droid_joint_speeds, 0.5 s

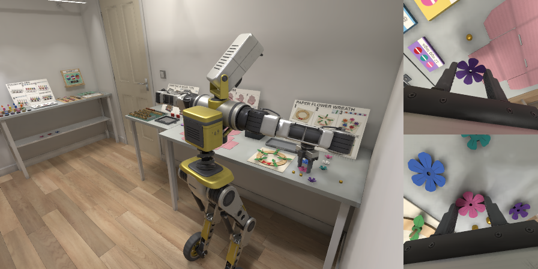R joints 71 69 -92 113 -105 75 -113, 373 -308 16, 0 0 -100, -35 -94 1, 52. L joints 105 97 -114 82 89 -81 -46, 305 610 82, 0 0 -100, -53 -85 0, 52. Torso joints 395. Base. Camera -666 -711 672, 58 70 -40, 76 -65 -4

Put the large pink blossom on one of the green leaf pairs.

[0.13, -0.08, 0.10, 0.08, 0.11, 0.20, 0.04, 0.62, 0.00, 0.00, 0.00, 0.00, 0.00, 0.00, 0.00, 0.62, 0.000, 0.000, 0.000, 0.000]
